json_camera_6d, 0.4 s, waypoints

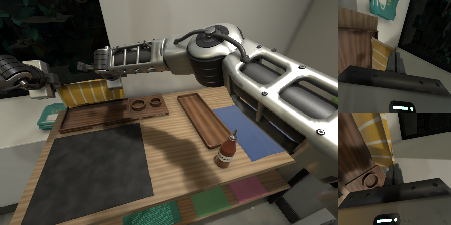R -215 -139 603, -22 -3 98, -16 -98 -6, 2. L -421 -102 552, -22 -3 98, -17 -98 -7, 2. Base. Camera 1238, 0 -77 -64
{"right": {"position": [-0.215, -0.139, 0.603], "rotation": [-0.962, 0.174, -0.212, -0.164, -0.984, -0.064], "gripper": 0.002}, "left": {"position": [-0.421, -0.102, 0.552], "rotation": [-0.962, 0.176, -0.207, -0.166, -0.984, -0.066], "gripper": 0.002}, "base": [0.000, 0.000, 0.000]}

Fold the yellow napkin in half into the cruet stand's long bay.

{"right": {"position": [-0.218, -0.143, 0.613], "rotation": [-0.961, 0.180, -0.208, -0.163, -0.982, -0.100], "gripper": 0.000}, "left": {"position": [-0.424, -0.106, 0.562], "rotation": [-0.960, 0.177, -0.216, -0.159, -0.982, -0.101], "gripper": 0.000}, "base": [0.000, 0.000, 0.000]}
